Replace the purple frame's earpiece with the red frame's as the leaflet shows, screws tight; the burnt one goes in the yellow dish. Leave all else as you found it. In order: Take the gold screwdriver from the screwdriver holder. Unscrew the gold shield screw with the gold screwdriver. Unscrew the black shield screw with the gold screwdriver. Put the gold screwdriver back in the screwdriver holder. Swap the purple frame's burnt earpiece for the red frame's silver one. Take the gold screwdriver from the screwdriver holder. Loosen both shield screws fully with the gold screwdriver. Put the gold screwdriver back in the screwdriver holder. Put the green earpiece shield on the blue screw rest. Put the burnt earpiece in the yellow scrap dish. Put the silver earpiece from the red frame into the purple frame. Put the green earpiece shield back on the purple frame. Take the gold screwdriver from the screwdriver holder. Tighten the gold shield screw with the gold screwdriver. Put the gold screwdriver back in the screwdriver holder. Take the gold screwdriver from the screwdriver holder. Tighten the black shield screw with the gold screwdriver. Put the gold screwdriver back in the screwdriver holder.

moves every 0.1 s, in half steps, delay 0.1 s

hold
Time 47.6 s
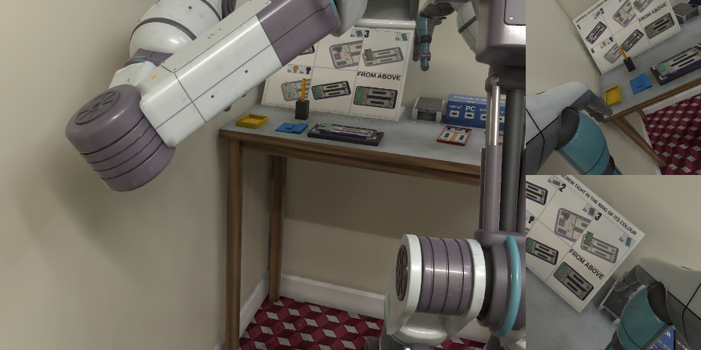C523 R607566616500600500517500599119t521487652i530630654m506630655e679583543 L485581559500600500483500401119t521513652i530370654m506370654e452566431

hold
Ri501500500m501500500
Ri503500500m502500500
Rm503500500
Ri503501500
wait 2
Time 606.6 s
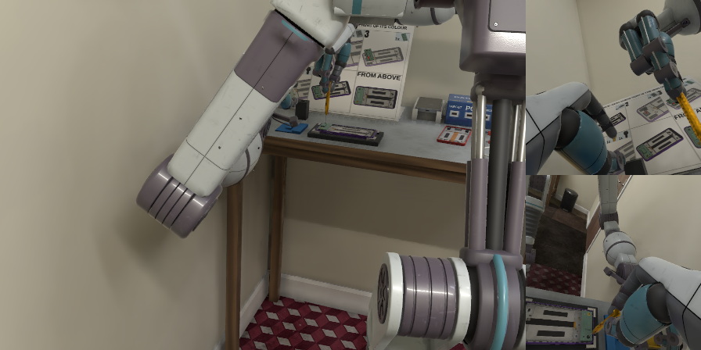C523 R545584609494600497433493426000t523548652i525571654m509556579e652519568 L524594630544536582504591458013t522465654i523418655m509446592e466603468

R499504502498468499500
R499504502500468497500
R497504500501468498500
R497502500501470498500
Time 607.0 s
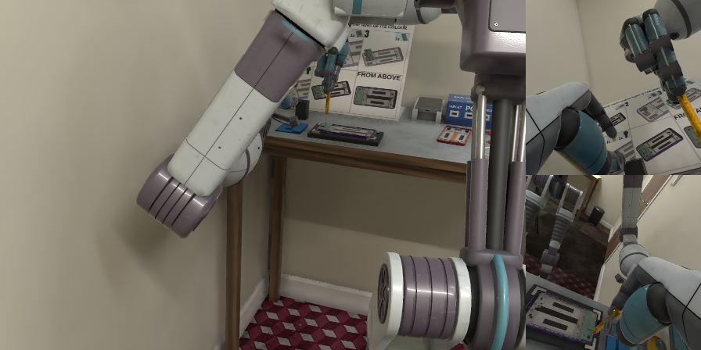C523 R545584609495600495452493413000t523548652i525571654m509556579e643519568 L524594630544536582504591458013t522465654i523418655m509446592e466603468

R500504500501470498500
R500504500501468498500
R500504500500468497500
R497504500500468497500
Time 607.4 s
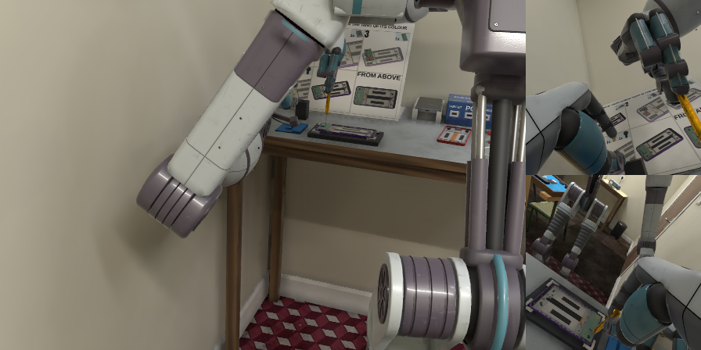C523 R545584609495600494473493404000t523548652i525571654m509556579e635518569 L524594630544536582504591458013t522465654i523418655m509446592e466603468

R497504500501470498500
R498504499501470498500
R501504498501468498500
R500504500501468498500
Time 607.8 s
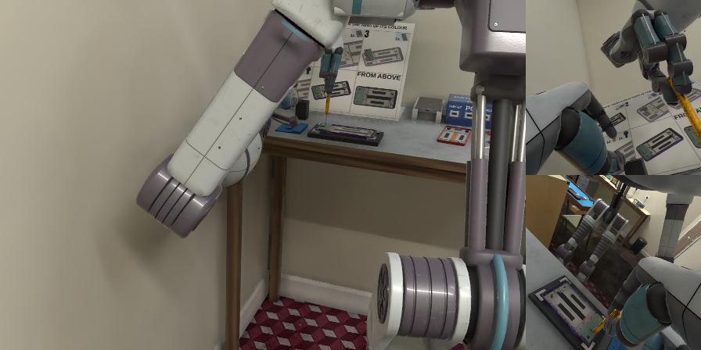C523 R545584609497600493495493400000t523548652i525571654m509556579e626517568 L524594630544536582504591458013t522465654i523418655m509446592e466603468

R498504499501468498500
R497506500501468498500
R497504500501470498500
R498504499501470498500
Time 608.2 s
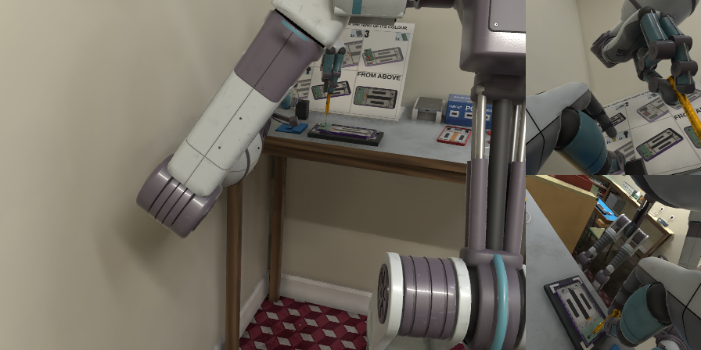C523 R545584608499600493519494402000t523548652i525572654m509556579e619516568 L524594630544536582504591458013t522465654i523418655m509446592e466603468

R500506500501468498500
R500506500501468498500t503516495i502483494
R500504500500470500500e475486497
R499504502500470500500e477478498
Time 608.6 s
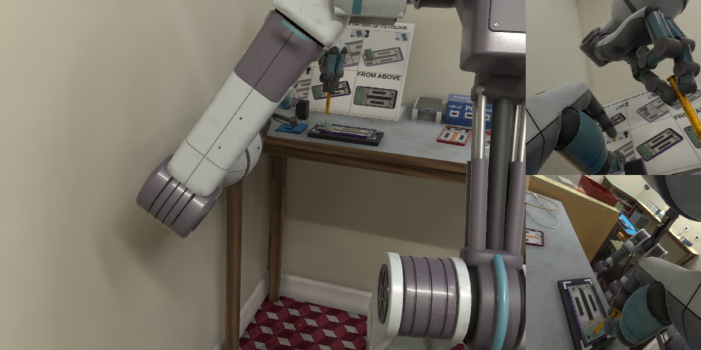C523 R545584608500600493540494409000t522548653i524571654m509556579e614514567 L524594630545536582504591458013t522465654i523418655m509446592e466603468

R499506502501468498500e477474498
R498506499501468498500
R498504499501468498500e483478496
R500506500500468500500
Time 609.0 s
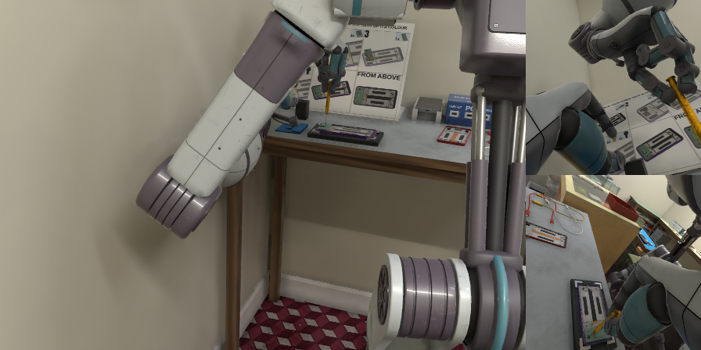C523 R545584608502600494560494420000t522548653i524571654m509556578e610509566 L524594630545536582504591458013t522465654i523418655m509446592e466604468

R499506502500470500500
R500506500500470500500
R498506499500468500500
R498506499500468500500
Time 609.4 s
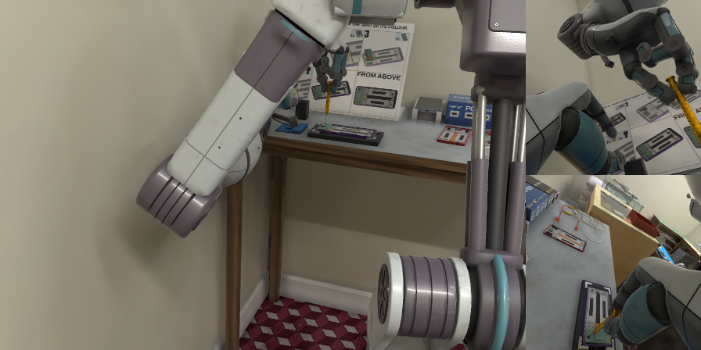C523 R545584608503600494577494436000t522548653i524571654m509556578e607506566 L524594630545536582504591458013t522465654i523418655m509446592e466603468

R500506500501470498500
R500506500501470498500
R498506499500472500500e506496502
R498506499500474500500e510504502
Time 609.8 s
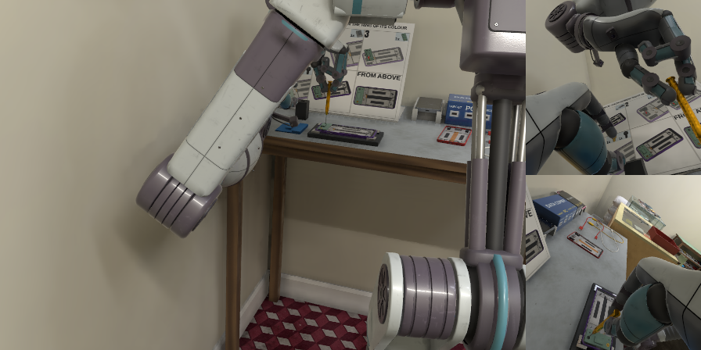C523 R545584608505600495589493455000t522548653i524571654m509556578e607503566 L524594630545536582504591458013t522465654i523418655m509446592e466603468

R502506501500480500500
R502506501500486500500
R502506501500492500500
hold
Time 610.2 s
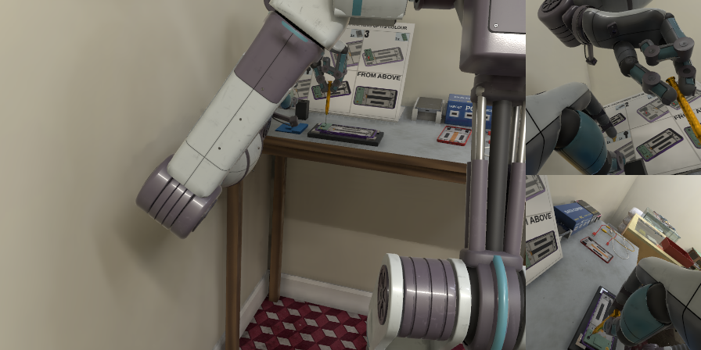C523 R545584608505600496594494467000t522548653i524571654m509556578e609503566 L524594630545536582504591458013t522465654i523418655m509446592e466604468

hold
R500506500500496500500e506510502
R500506500500490500500
R500506500500482500500e509506501
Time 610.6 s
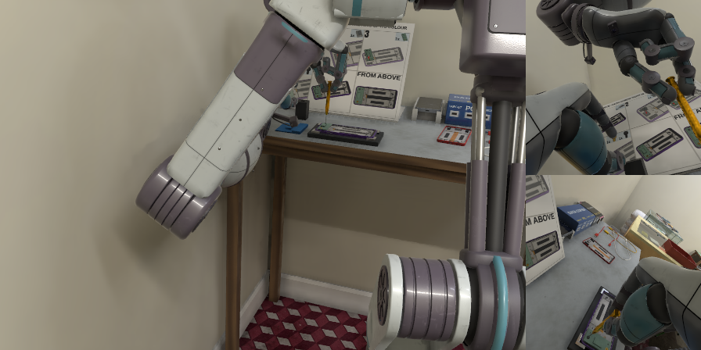C523 R545584608505600496595494470000t522548653i524571654m509556578e609503566 L524594630545536582504591458013t522465654i523418655m509446592e466604468

R499506502502476501500
R500506500500472500500e515508503
R500506500500470500500e519514504
R500506500500468500500e522512503
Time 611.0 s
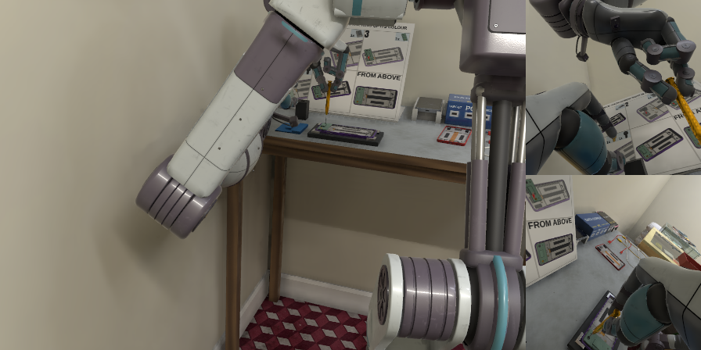C523 R545584608506600497599494488000t522548653i524571654m509556578e611503567 L524594630545536582504591458013t522465654i523418655m509446592e466604468

R500506500500468500500e522510503
R498506499500468500500t502516494e524514504
R498506499502468501500e527516504
R500506500502468501500e527516504
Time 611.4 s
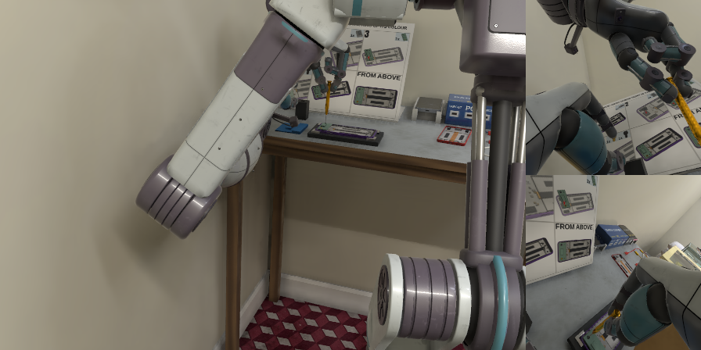C523 R545584608507600498599494512000t522548653i524571654m509556578e616505568 L524594630545536582504591458013t522465654i523418655m509446592e466604468

R500506500500468500500
R501508498500468500500e527510504
R500506500500468500500e530520502
R500506500500468500500
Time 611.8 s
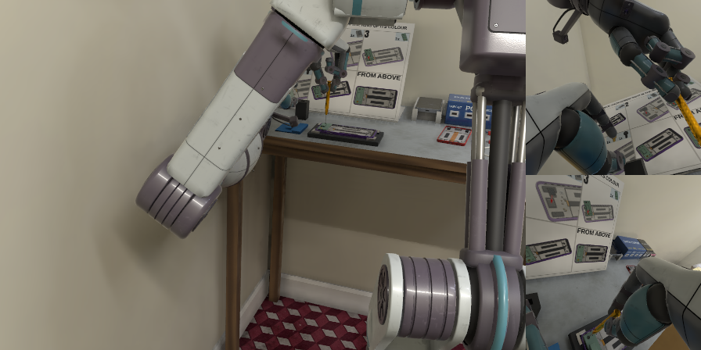C523 R546584608507600500594494535000t522548652i524572654m509556578e621507569 L524594630545536582504591458013t522465654i523418655m509446592e466604468

R500508500499468502500e530512502
R500506500500468503500e535522502
R500506500502468501500
R502506501500468500500e532514503
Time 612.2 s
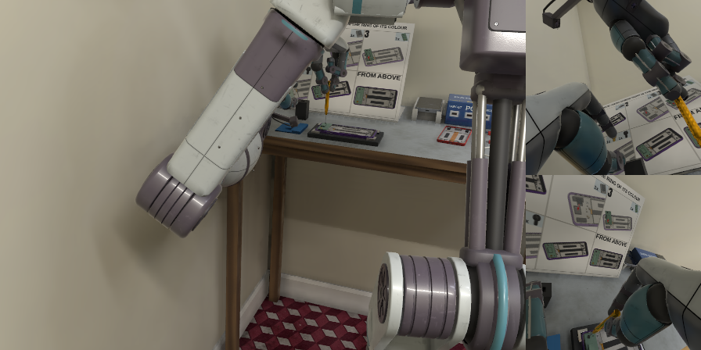C523 R545584608506600502583494556000t522548652i524572654m509556578e628510569 L524594630545536582504591458013t522465654i523418655m509446592e466603468

R500506500500468500500e536524501
R502506501499468502500
R500506500499468502500e537516499
R503506500502468501500e540528499
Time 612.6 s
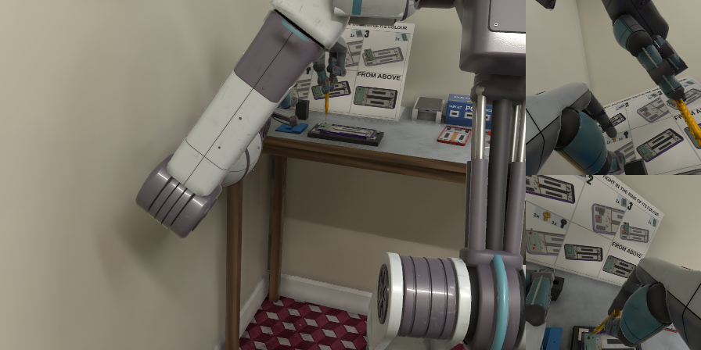C523 R546584609506600503568494574000t522548652i524572654m509556578e634511569 L524593630545536582504591458013t522465654i523418655m509446592e466603468

R501506498502468501500
R502506501499468502500e538514497
R500506500499468502500
R501506498499468502500
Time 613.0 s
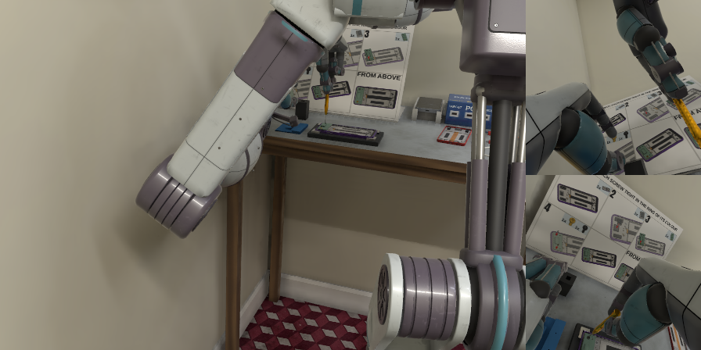C523 R546584608505600504548494587000t522548652i524572654m509556578e642515569 L524594630545536582504591458013t522465654i523418655m509446592e466604468

R501506498500468500500
R503506500500468500500e537500496
R502506501500468503500e541516494
R502506501499468502500
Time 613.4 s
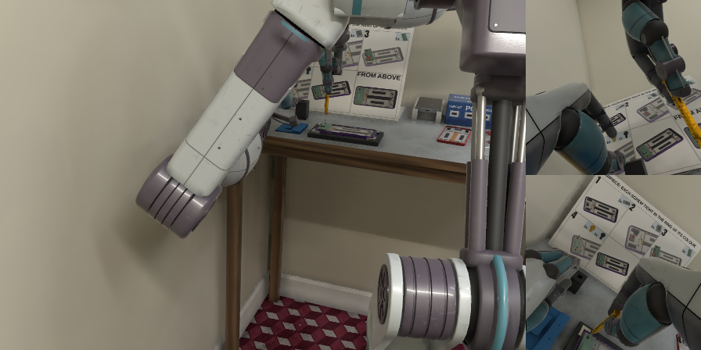C523 R546584608504600505527494596000t522548652i524572654m509556578e649513569 L524594630545536582504591458013t522465654i523418655m509446592e466604468

R500506500499468502500
R500506500499468502500
R500506500499468502500
R503506500499468502500
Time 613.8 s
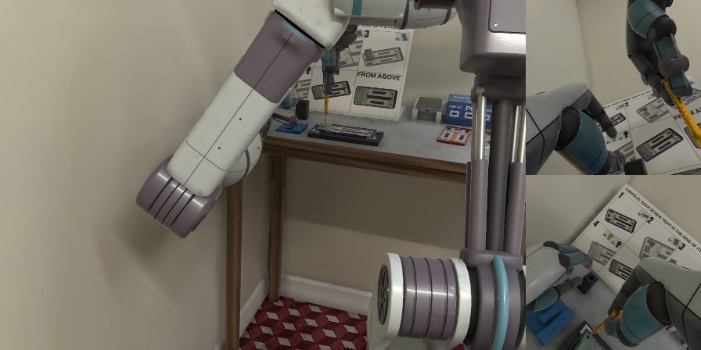C523 R546584608502600506501494600000t522548652i524572654m509556578e658512567 L524594630545536582504591458013t522465654i523418655m509446592e466604468

R503506500500468503500
R502506501500468503500
R500506500499468502500
R500506500499468502500
